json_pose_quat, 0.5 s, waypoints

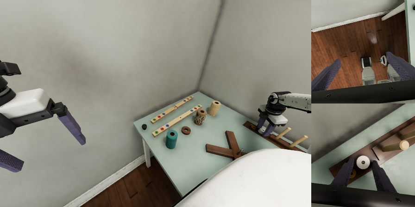R 155 -830 23, -15 -22 -96, -80 59 0, 50. L 398 130 297, 0 0 -100, 0 -100 0, 128. Base. Head -30 39. Camera 144 -43 570, 67 -39 -63, -50 -87 0
{"right": {"position": [0.155, -0.830, 0.023], "rotation": [0.119, 0.446, -0.885, 0.062], "gripper": 0.050}, "left": {"position": [0.398, 0.130, 0.297], "rotation": [0.000, 1.000, 0.000, 0.000], "gripper": 0.128}, "base": [0.000, 0.000, 0.000], "head": [-0.521, 0.684]}

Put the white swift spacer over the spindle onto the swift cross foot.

{"right": {"position": [0.155, -0.830, 0.028], "gripper": 0.000}}
